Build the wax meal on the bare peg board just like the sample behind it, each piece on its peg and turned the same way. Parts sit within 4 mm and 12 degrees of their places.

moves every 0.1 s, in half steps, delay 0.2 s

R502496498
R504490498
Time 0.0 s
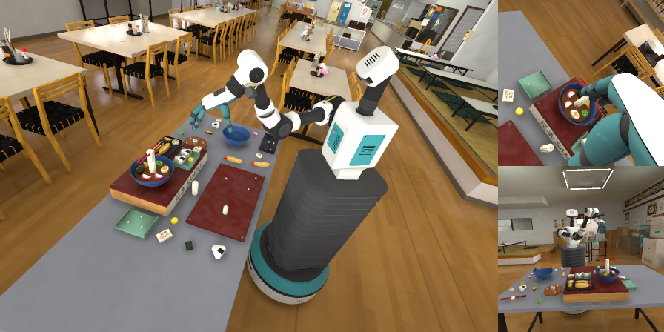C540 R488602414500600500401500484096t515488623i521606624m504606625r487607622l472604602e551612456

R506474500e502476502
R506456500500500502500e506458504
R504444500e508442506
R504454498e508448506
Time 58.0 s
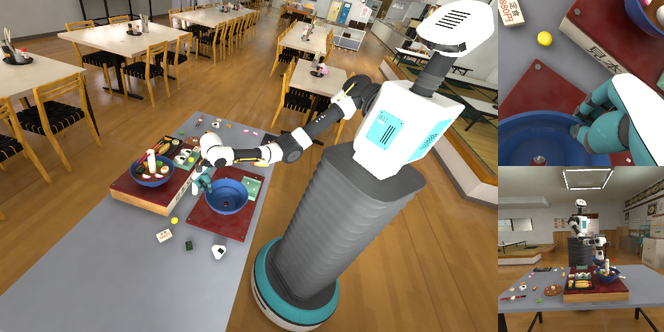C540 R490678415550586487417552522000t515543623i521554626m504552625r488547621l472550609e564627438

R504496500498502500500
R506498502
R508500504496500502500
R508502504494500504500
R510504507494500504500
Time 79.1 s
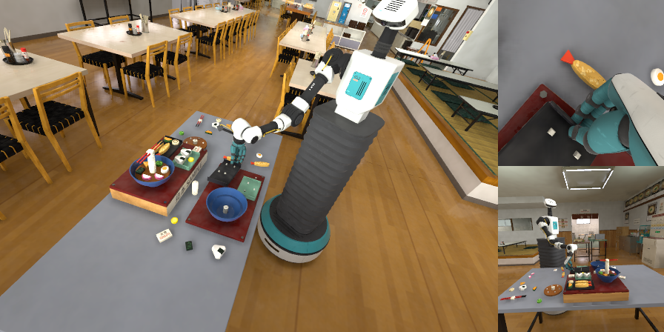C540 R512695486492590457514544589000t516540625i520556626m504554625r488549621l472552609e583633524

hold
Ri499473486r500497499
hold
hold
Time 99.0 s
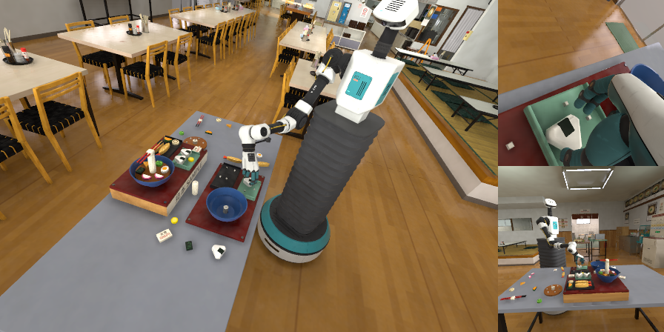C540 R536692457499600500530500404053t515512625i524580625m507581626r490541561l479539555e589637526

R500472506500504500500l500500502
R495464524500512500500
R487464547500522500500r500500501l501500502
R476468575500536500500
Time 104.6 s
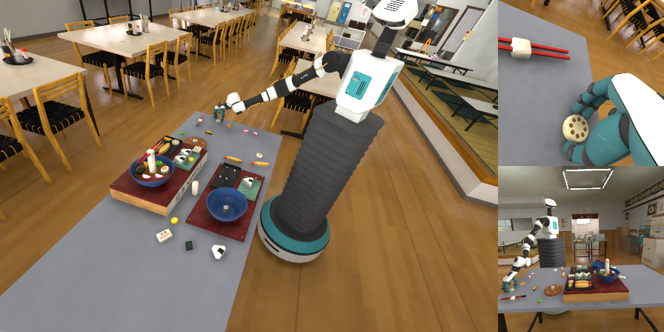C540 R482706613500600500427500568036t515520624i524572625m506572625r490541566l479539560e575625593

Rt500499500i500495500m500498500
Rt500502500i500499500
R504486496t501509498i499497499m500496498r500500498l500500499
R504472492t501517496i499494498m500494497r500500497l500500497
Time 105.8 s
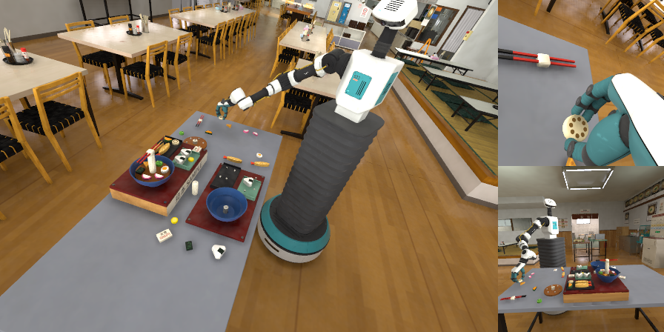C540 R489689593499600501426499568028t515524624i524567625m506568625r490540560l479540554e580618606

R536452388
R536454390r500501498l500501498
R534458392
R534460396500498500500
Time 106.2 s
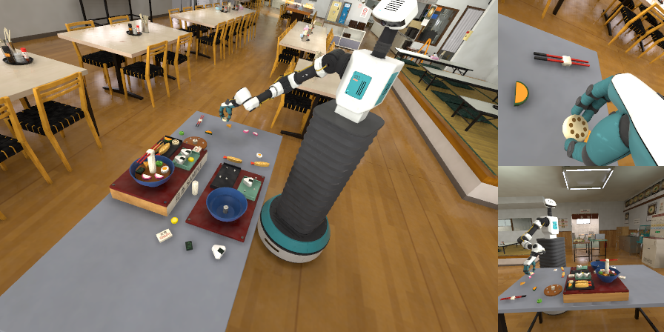C540 R495681574500600500426500567028t515524624i524567625m506568625r490540558l479540553e581623602

R531466407r499501499l500501499
R526472421
R519478441
R514484457t500516496r500502499
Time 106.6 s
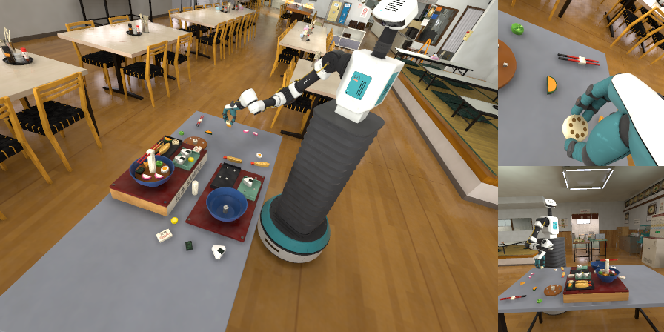C540 R501673554500600500425500567028t515524624i524567625m506568625r490541557l478541551e585635586

R507490474
hold
R502496498
hold
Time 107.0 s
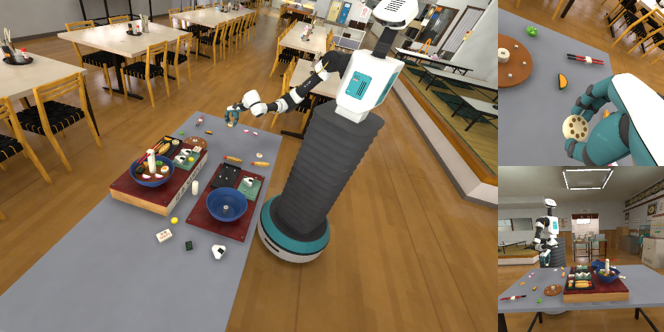C540 R504670544500600500425500566028t514524624i524567625m506568625r490543556l478542550e586639575

hold
B500500503
B501499515
B502497533
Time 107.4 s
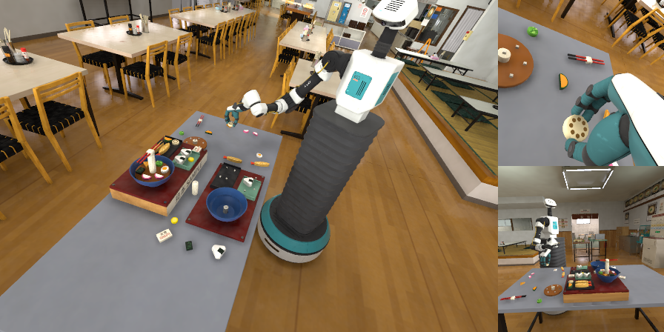C540 R504670544500600500425500566028t514524624i524567625m506568625r490543555l478542550e586639575

B504496550
B504495560
B504495562
B504496557
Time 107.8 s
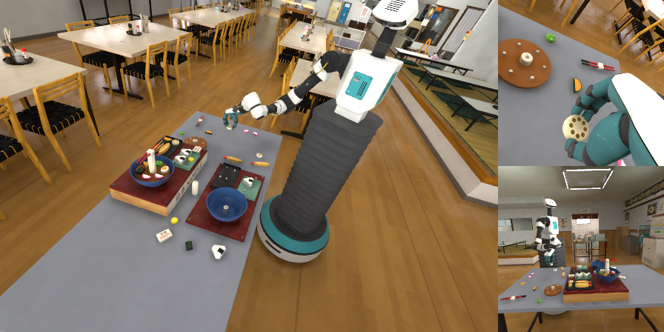C540 R501670529500600500419500558028t514524624i524567625m506568625r490543555l478542550e579639566

B503497542
B502498523
hold
hold
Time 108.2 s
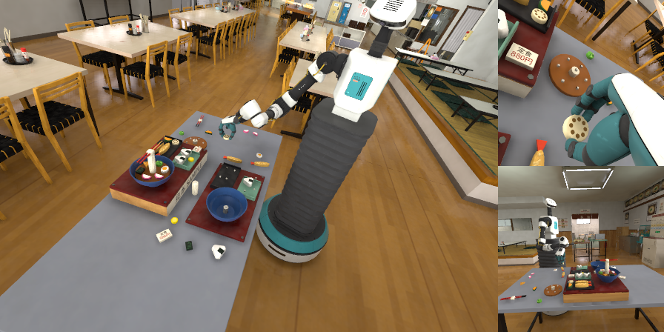C540 R500670507500600500412500547028t514524624i524567625m506568625r490543555l478542550e573639557

B500500500
R502502500
R502516498e498516502
R502534498e498534502
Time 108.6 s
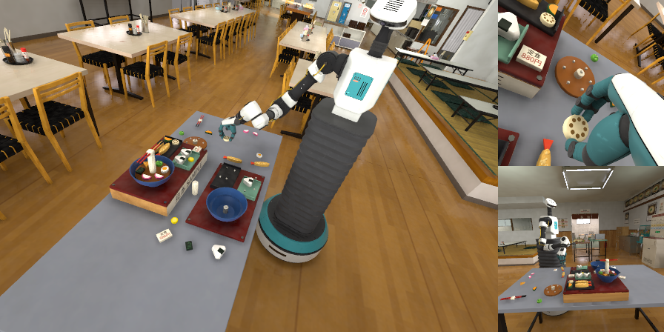C540 R500670505500600500411500546028t514524624i524567625m506568625r490543555l478542550e572639556

R502550498t502516496i498491497m501492498e498548502
R502552500e498548502
R502544500e496544502
R502540500e494544504
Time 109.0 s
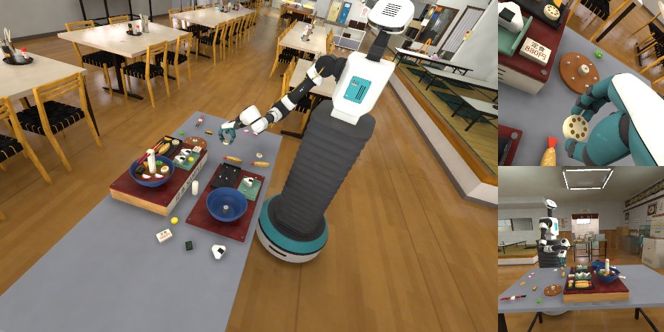C540 R500677505500600500411500546028t514524624i524567625m506568625r490543555l478542550e573645556

R502540498e494544502
R502540498e494544502
R502538498e494542504
R500536500e492540504
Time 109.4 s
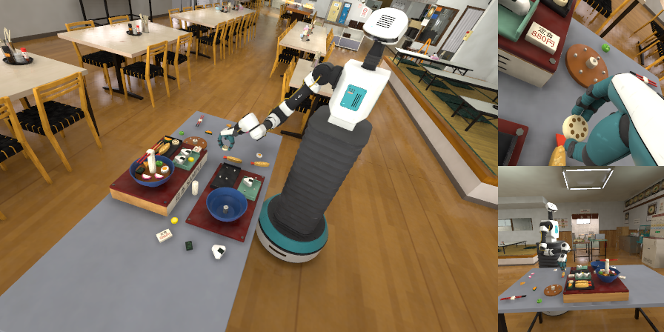C540 R500687505500600500411500546028t515524624i523567625m507568625r490543555l478542550e573654556

R500528500e488538505
R502514500e488528505
R502500498
hold
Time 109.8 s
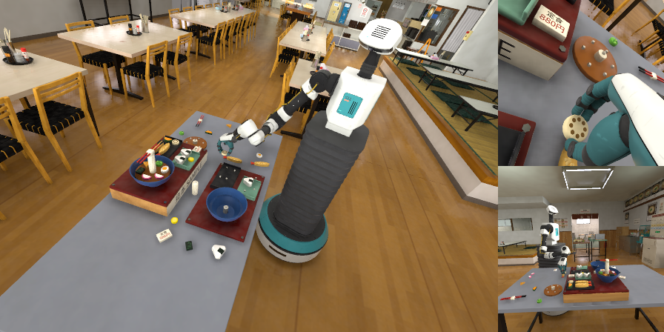C540 R500695505500600500411500546028t515524624i523567625m507568625r490543555l478542550e572663557

hold
hold
hold
R509496490
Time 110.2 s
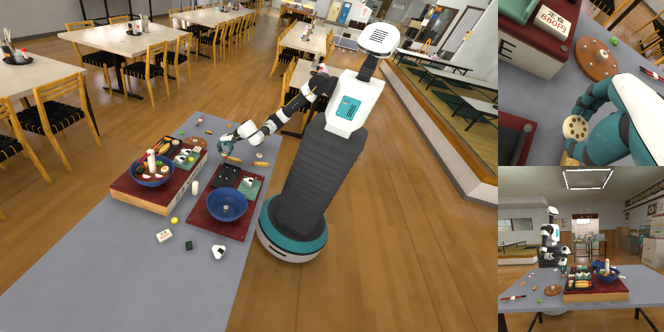C540 R500695505500600500411500546028t515524624i523567625m507568625r490543555l478542550e571665557

R517490477
R528484459500498500500
R535480446
R546478428502498500500
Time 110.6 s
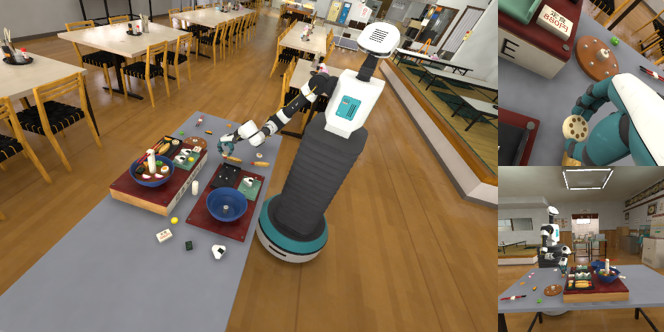C540 R502695503500600500411500546028t515524624i523567625m507568625r490543555l478542550e572666554

R554478417502498500500
R554484417502496500500
R548494426
R533512450500498500500
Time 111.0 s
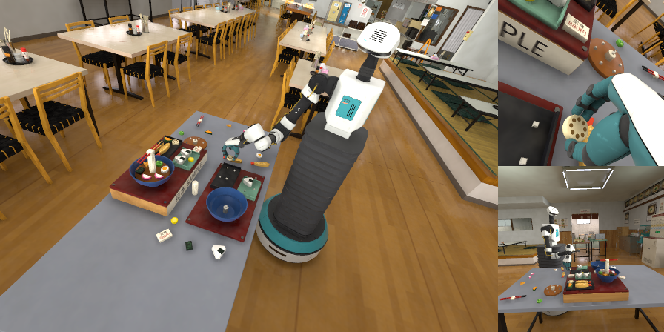C540 R511690488500600501410500544028t515524624i523567625m507568625r490543555l478542550e583670532

R522526471
R511528491
R506520498
R502508500
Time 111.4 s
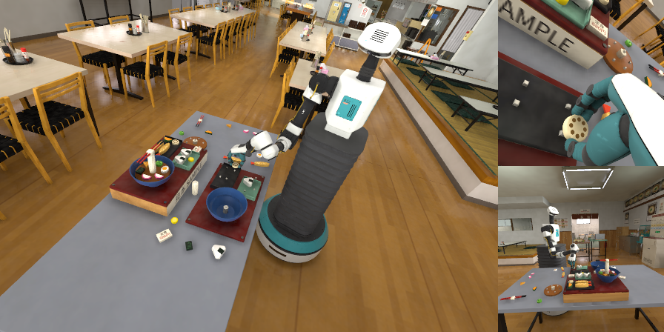C540 R517693479500600501410499543028t515524624i523567625m507568625r490543555l478542550e589671525

hold
hold
hold
R502500500
R500504500
